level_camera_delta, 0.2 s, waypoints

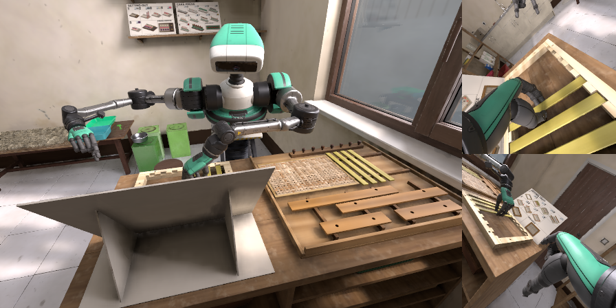R -511 364 660, 33 88 -36, 60 -48 -64, 72, tips 15 -12 123, 15 105 124, 6 44 74, -10 40 66, -21 39 60. L -139 451 588, -1 100 -2, 99 1 16, 17, tips 15 -31 124, 23 -63 125, 7 -63 125, -10 -43 56, -22 -42 51. Base. Camera 476, -2 49 87, 100 4 0

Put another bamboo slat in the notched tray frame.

R500500500500500500499t500500500i500500500m500500500r500500500l501500500 L500500500500500500502t500501500i500498500m500498500r500501500l501501500 B500500500
